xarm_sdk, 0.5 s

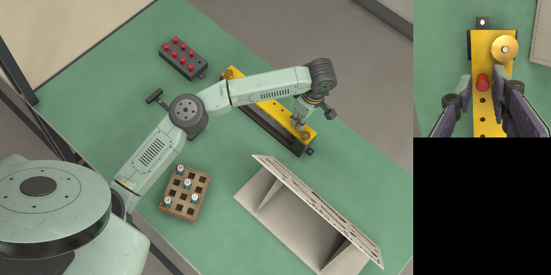R 811 -297 128, 0 0 -100, -98 22 0, 25. Base. Camera 76 -358 1367, 38 20 -90, 52 -85 3
arm.set_servo_cartesian([810.8, -297.4, 127.5, 179.8, -0.1, -102.4])
arm.set_gripper_position(174)
base.move(0.0, 0.0, 0.0)

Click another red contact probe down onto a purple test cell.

arm.set_servo_cartesian([815.8, -230.6, 186.6, 179.8, -0.1, -102.4])
base.move(0.0, 0.2, 0.0)
